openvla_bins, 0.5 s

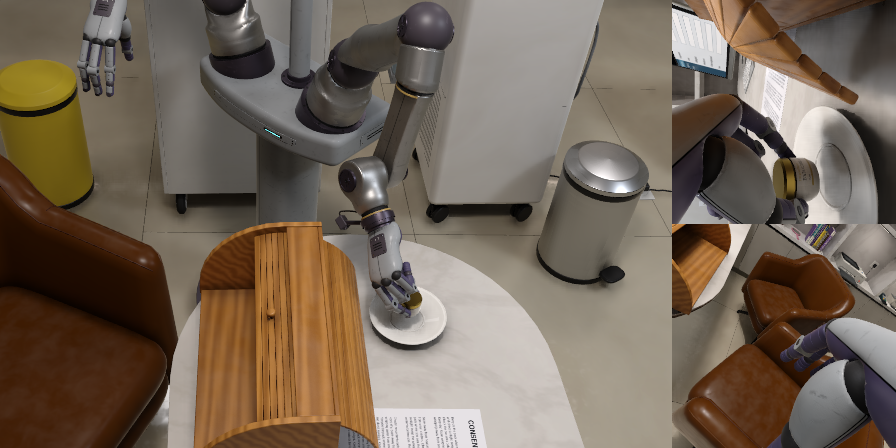R -432 -300 1636, -6 73 68, -20 66 -72, 106, tips 16 -12 136, 28 115 137, 6 116 138, -18 116 134. L 140 144 1568, 60 70 40, 22 -62 75, 13, tips 16 -24 137, 25 -76 138, 5 -32 78, -11 -28 70. Camera 1228, 6 -73 -68

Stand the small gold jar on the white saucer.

128 128 128 128 128 128 255 128 128 128 128 128 128 128 128 128 128 128 128 127 139 138 128 128 128 0 128 128 128 128 128 128 128 128 128 128 128 128
